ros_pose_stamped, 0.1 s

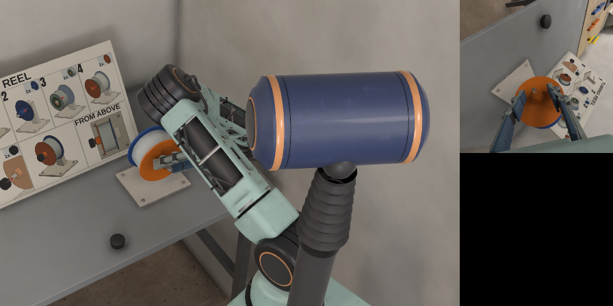R 519 -190 873, 72 30 -63, 21 76 61, 54. Base. Camera -378 739 2218, 43 -56 -71, -75 -66 7
pose: {position: {x: 0.5186, y: -0.1902, z: 0.8730}, orientation: {x: 0.225, y: 0.873, z: 0.259, w: 0.347}}
gripper: {position: 0.0541}
base: {forward: 0.0000, left: 0.0000, turn_left: 0.000}

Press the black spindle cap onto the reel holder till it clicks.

pose: {position: {x: 0.4959, y: -0.1905, z: 0.8810}, orientation: {x: 0.250, y: 0.867, z: 0.268, w: 0.337}}
base: {forward: -0.0002, left: 0.0001, turn_left: 0.000}
